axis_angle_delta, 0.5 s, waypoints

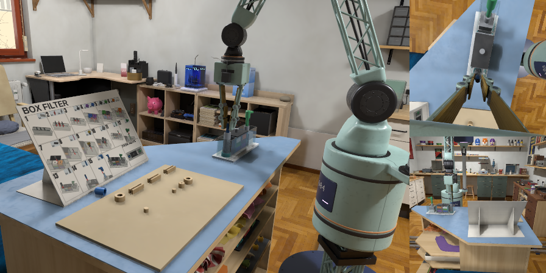R 483 -199 151, -1 1 -100, -81 58 1, 22. Base. Camera 751 1014 465, -14 -95 -29, -99 13 6

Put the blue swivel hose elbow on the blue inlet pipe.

position: 0.1 0.0 1.6; rotation: 0.47 -0.88 -0.06 0.1; gripper: 5.3
base: 0.0 0.0 0.0
